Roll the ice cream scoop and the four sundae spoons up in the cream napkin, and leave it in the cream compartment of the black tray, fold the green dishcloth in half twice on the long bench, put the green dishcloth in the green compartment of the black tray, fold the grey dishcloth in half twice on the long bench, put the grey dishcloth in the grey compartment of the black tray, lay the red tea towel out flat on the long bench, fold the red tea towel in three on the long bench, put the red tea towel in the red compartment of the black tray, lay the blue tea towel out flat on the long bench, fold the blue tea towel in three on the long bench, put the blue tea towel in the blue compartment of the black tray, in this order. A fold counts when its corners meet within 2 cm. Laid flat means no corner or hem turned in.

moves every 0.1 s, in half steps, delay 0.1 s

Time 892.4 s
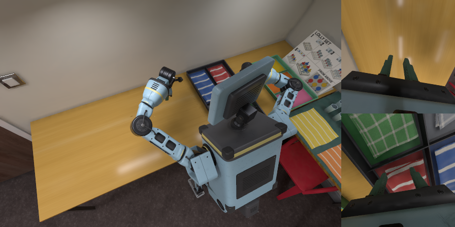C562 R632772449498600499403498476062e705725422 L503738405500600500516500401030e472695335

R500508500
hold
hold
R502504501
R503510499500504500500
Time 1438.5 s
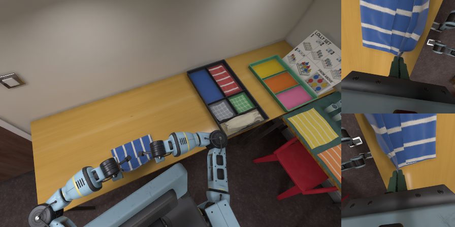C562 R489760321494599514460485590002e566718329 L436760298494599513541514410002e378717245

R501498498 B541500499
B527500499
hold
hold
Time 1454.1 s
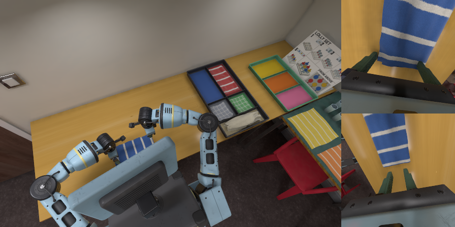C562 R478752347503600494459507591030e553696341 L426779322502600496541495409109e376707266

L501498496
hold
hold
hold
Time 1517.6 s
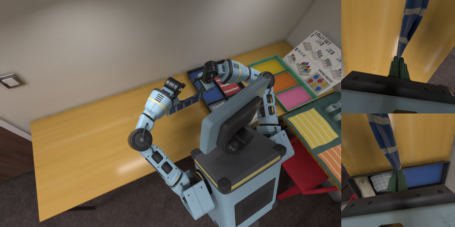C562 R560731414496600506452493588003e636692405 L510732387497600506547507412003e474686315

B505465506
B505463506
B505462506
B505461507
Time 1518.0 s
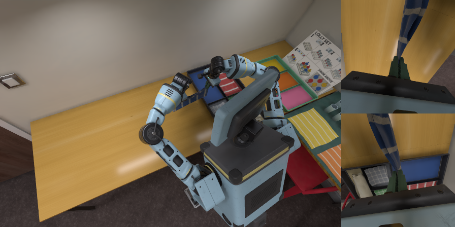C562 R570731423496600506451493587003e646692415 L520732394497600506549507413003e485686322

B505461507
B506461507
B506461506
B505462506
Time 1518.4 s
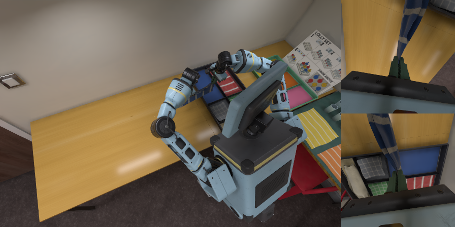C562 R581731433496600506449493586003e657692426 L532732403497600506550507414003e498686330

B505463507
B505464507
B505465506
B505466505
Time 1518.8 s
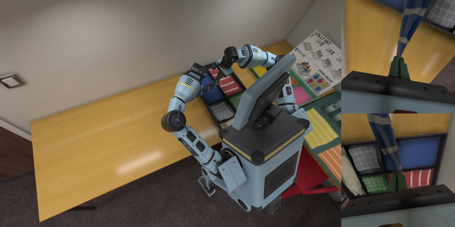C562 R591731442496600506447493585003e667692437 L543732412497600506552507415003e511686338

B504468505
B504470505
B504472505
B504475505
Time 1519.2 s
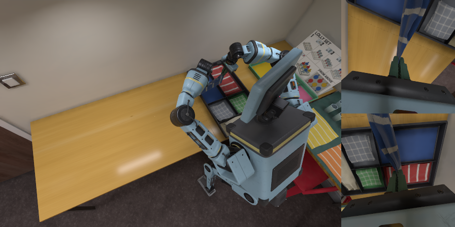C562 R599731451496600506446493584003e676692447 L552732419496600506553507416003e521686345

B503478504
B502481503
B502484503
B502487503
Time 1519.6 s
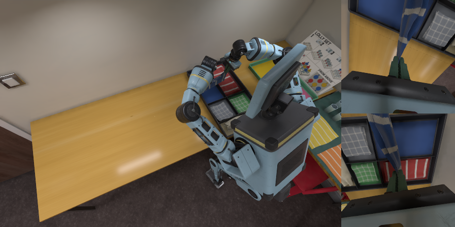C562 R605731456496600506445493583003e682692454 L558732424496600506554507416003e529686350

B501490502
B501493501
hold
hold
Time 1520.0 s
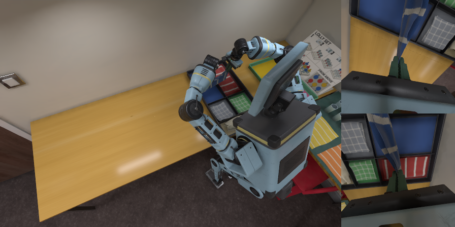C562 R607731459496600506445493583003e685692457 L560732426496600506555507417003e532686353

hold
hold
hold
R496500505500494500500 L503500499500494500500
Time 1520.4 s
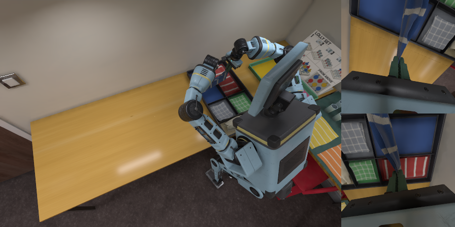C562 R607731458496600506444493583003e685692457 L560732426496600506555507417003e532686353

R491502512501488503500 L506500496501488503500
R485504518501482503500 L509500493501482503500
R483502521501478503500 L513500490501478503500
R481502522501476503500 L513502488500474504500
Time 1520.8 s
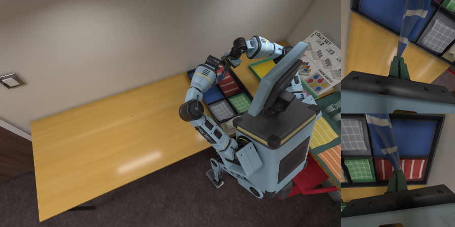C562 R605731461494600506436492577003e684692457 L561732425494600506563508423003e532685352

R478502524500474504500 L513502490500474504500
R478502524502474505500 L514502492500474504500
R476504523503476503500 L513502494501474503500
R474504522503476503500 L515502495500474504500
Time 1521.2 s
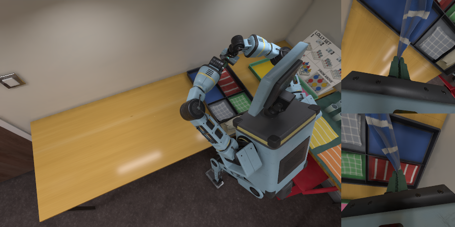C562 R600732466490599505423489563003e681695457 L564732423490599505577511437003e534683352

R474504522500474504500 L515502495500474504500
R474502522500474504500 L516502498502476505500
R474504522502474505500 L517502500502476505500
R472504521502476507500 L518504503500474504500
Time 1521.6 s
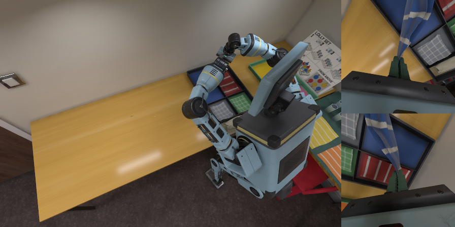C562 R594732471486599503413486547003e676697457 L568733422486599504587514452003e536681353

R470504521502476507500 L518506505500474504500e514506520
R469502520502474507500 L516506504502476507500e512506520
R469502518502474505500 L514506503502476507500
R471502519502476505500 L516504504500474504500
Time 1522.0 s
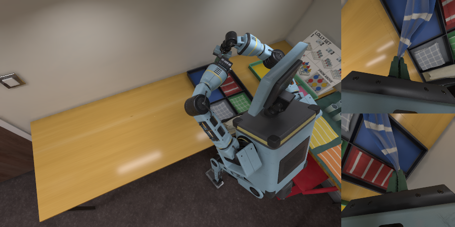C562 R588733476481598501406482530003e671699456 L571734423481598501593519470003e539681357

R470506521502476505500 L517506507500474504500
R469506520502474507500 L517504507502474505500
R467506517502474507500 L518504505502476507500
R469506514502476507500 L518504505502476507500
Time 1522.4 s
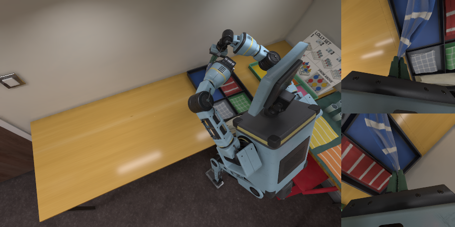C562 R581734480477597498403477511003e664701453 L575735424477597498597522489003e543680361

R469506509503476508500 L517506507503476508500
R468506505505476510500 L516506508505476510500
R469506503505478510500 L516506508505476510500
R469506503505478510500 L516506508505476510500
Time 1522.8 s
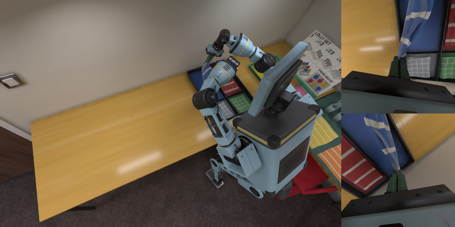C562 R574736481471596495405471493003e657703450 L578736426471596496595529507003e549678365

R470506501505476510500 L516506508503476510500
R471508502505476510500 L516506508503476510500
R471510502505478510500 L513508510505478510500
R470516499503480510500 L510514508505480510500
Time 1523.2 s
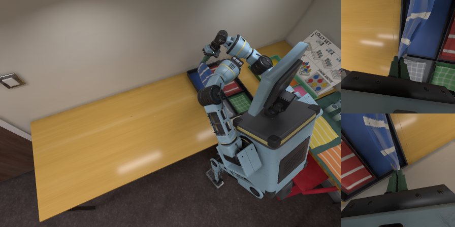C562 R568737482465593493410465476003e652704447 L582738428465593492590535524003e556677369

R468520498502482511500 L505522508502482511500
R468528498499486513500 L500530504498486512500
R473536498498490512500 L497534503498490512500
R477530498498492512500 L495530502498492510500
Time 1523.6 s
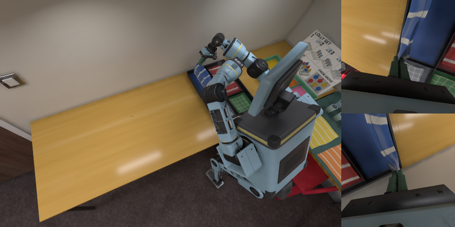C562 R561743481459590488417457465003e646708444 L583743429459590488583543535003e561679373

R486520499499494508500 L497522501497494507500e515506510
R494508498499498504500 L499510502
L500502500
R500500500
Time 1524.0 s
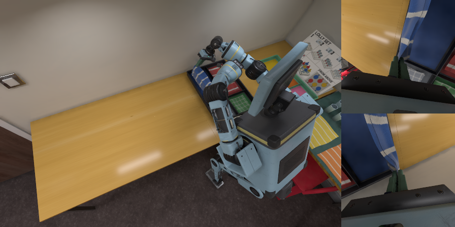C562 R559746481455588486420453463003e645711444 L582747430455588485580547537003e564681376

hold
hold
hold
hold
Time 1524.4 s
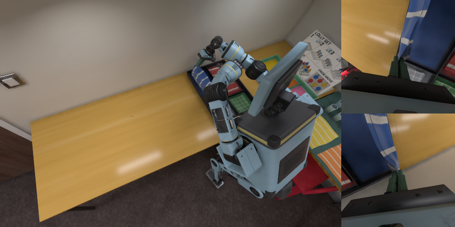C562 R559746481455588486420453463003e645711444 L582747430455588485580547537003e564681376

hold
hold
hold
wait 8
Le484522507
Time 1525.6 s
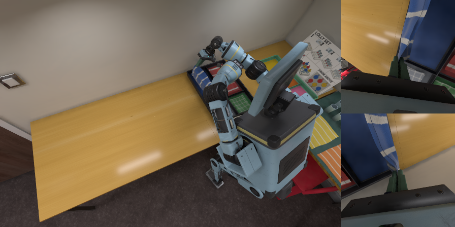C562 R559746481455588486420453463003e645711444 L582747430455588485580547537003e564681376

Le472542511
Le472548513
Le476548512
Le480550514
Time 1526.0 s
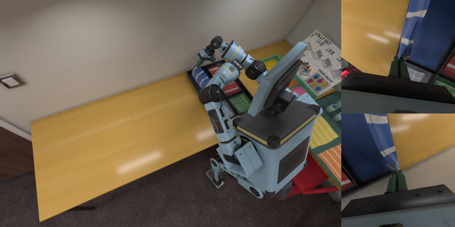C562 R559746481455588486420453463003e645711444 L582747430455588485580547537003e559688377

L498502499e483544511
R497502501 L494504498499502502500e490518503
R496508500497502501500 L491506496499504504500e495498496
R494510498497506503500 L485508494497506503500e494490493
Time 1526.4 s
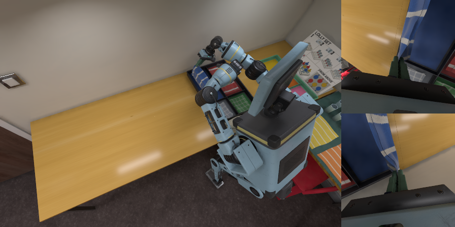C562 R558747481455588485420453463003e644711443 L581747429454588486580548536003e555696379

R494512498497508503500 L481512495497506503500e493488491
R496512500497506503500 L479514494497506503500e493488491
R496516500496506505500 L484514492497506503500e495490492
R499516502 L493512495497504503500e505490498
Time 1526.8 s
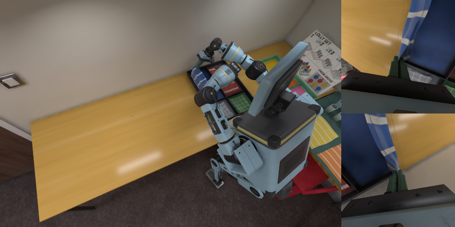C562 R557749481452587486419450469003e646713445 L577750428452586486581550531003e554694378

R507520505499500504500 L504514501499500504500e515496506
R510514506498496506500 L514512508498496506500e523502513
R513510505498496506500 L518512509
R515508506496496505500 L521512508499498504500
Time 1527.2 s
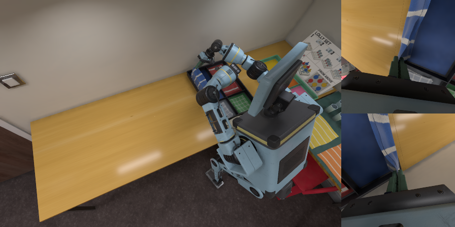C562 R559753482449585484421447469003e650717449 L579753428449585484579553531003e557693378

R516510508 L519512507499498504500
R514510508499498502500 L520510510499498504500
R516512508501498503500 L520510510
R517514507501498503500 L520510510501498503500
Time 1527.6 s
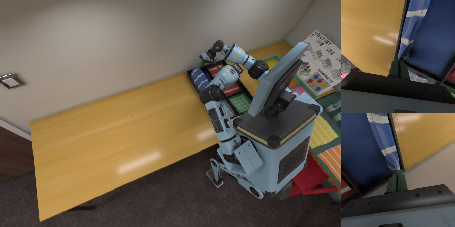C562 R562755483448583482423445468003e654719452 L583755430448583482577555531003e562695382

R515512506499498502500 L518510509501496503500
R512512507499498502500 L519512507
R512510507501498503500 L519512507
R509510504502498501500 L514510508502500501500
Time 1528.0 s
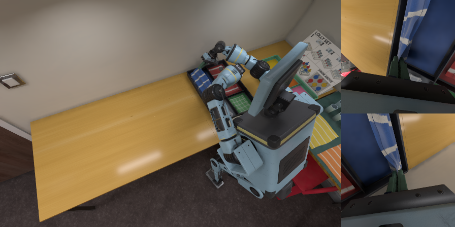C562 R565758485447583481424444467003e659721454 L587758432447583481576556533003e566697385

R507506503 L509508505502498501500e506514507
L504504501e500512504
R502500501
hold
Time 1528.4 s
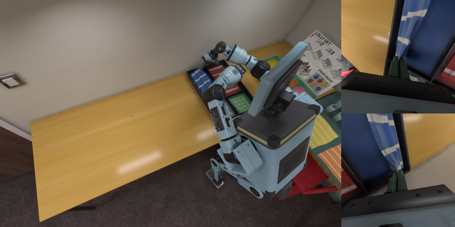C562 R566759485447583482424444466003e661723455 L589759433447583482576556534003e568699386

hold
hold
L500500500
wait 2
R496500499 L498500499 B500499500
R491500496 L493500497 B499497499
R484500492 L486500492 B499494499
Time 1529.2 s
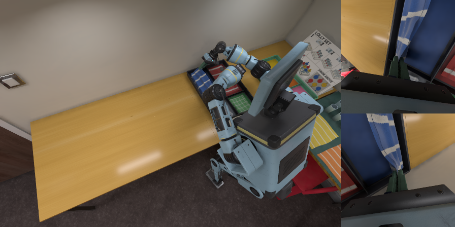C562 R566759485447583482424444466003e661722455 L589759433447583482576556534003e568699386

R480500490 L480500490 B498491499
R475500488500498500500 L476500489 B498488498
R472500489 L475500488499498502500 B498487497
R471500487 L473500487 B498486497
